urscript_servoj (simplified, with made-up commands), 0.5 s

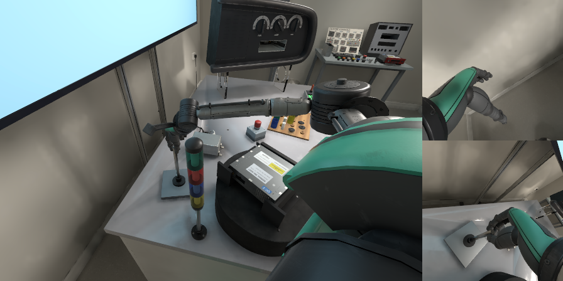R joints 76 67 -89 105 47 -58 64, 527 -304 960, -1 0 -100, 98 -21 -1, 3, tips 14 39 124, 25 59 125, 6 55 125, -10 41 57, -22 41 52. L joints 9 29 -12 121 2 -97 52, 449 280 947, -1 0 -100, -82 -57 1, 96, tips 15 12 123, 21 -106 124, 4 -106 125, -13 -107 122, -28 -104 102. Torso joints 344. Base. Head -42 38. Camera 80 -58 1412, 56 -53 -64, -67 -74 2
right: servoj([1.3272, 1.1648, -1.5574, 1.8340, 0.8185, -1.0130, 1.1195])
right: rq_move(247)
right: set_thumb([0.014, 0.039, 0.124])
right: set_index([0.025, 0.059, 0.125])
right: set_middle([0.006, 0.055, 0.125])
right: set_ring([-0.010, 0.041, 0.057])
right: set_little([-0.022, 0.041, 0.052])
left: servoj([0.1593, 0.5027, -0.2140, 2.1097, 0.0268, -1.7008, 0.9072])
left: rq_move(0)
left: set_thumb([0.015, 0.012, 0.123])
left: set_index([0.021, -0.106, 0.124])
left: set_middle([0.004, -0.106, 0.125])
left: set_ring([-0.013, -0.107, 0.122])
left: set_little([-0.028, -0.104, 0.102])
set_torso([0.344])
set_base([0.000, 0.000, 0.0000])
set_head([-0.7321, 0.6615])

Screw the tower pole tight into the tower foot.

right: servoj([1.3257, 0.7755, -1.4993, 1.5299, 0.8276, -1.7820, 2.0924])
right: rq_move(255)
right: set_thumb([0.017, 0.053, 0.119])
right: set_index([0.023, 0.051, 0.123])
right: set_middle([0.006, 0.051, 0.123])
right: set_ring([-0.011, 0.044, 0.055])
right: set_little([-0.021, 0.041, 0.052])
left: servoj([0.1624, 0.5022, -0.2146, 2.1084, 0.0274, -1.7023, 0.9064])
